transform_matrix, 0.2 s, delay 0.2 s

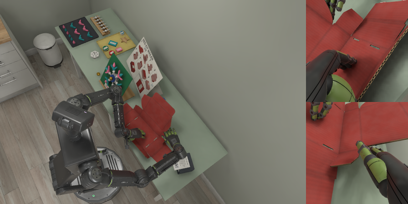R 605 -118 902, 19 13 -97, -3 99 13, 28, tips 57 104 74, 24 140 101, 4 153 102, -18 145 97, -40 123 85. L 383 0 864, 4 0 -100, -100 8 -4, 96, tips 18 9 122, 21 -105 125, 2 -104 125, -12 -107 122, -28 -103 103. Base. Camera 159 -472 2444, 25 40 -88, 92 -37 10
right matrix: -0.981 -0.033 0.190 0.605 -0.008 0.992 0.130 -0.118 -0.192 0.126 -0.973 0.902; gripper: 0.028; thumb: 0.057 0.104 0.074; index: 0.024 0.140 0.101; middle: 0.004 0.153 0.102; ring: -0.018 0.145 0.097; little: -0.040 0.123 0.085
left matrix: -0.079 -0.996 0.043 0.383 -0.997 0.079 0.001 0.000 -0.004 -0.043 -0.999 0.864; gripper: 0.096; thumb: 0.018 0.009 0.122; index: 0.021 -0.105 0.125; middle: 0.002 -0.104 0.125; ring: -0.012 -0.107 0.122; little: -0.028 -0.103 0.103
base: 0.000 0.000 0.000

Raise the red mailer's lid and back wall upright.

right matrix: -0.972 -0.132 0.195 0.589 -0.103 0.983 0.151 -0.108 -0.212 0.126 -0.969 0.911; gripper: 0.033; thumb: 0.058 0.104 0.075; index: 0.030 0.150 0.087; middle: 0.004 0.153 0.101
left matrix: -0.090 -0.996 -0.003 0.379 -0.996 0.090 0.001 -0.001 -0.001 0.003 -1.000 0.854; gripper: 0.083; thumb: 0.018 0.008 0.123; index: 0.021 -0.106 0.124; middle: 0.007 -0.096 0.128; ring: -0.012 -0.106 0.122; little: -0.028 -0.104 0.102
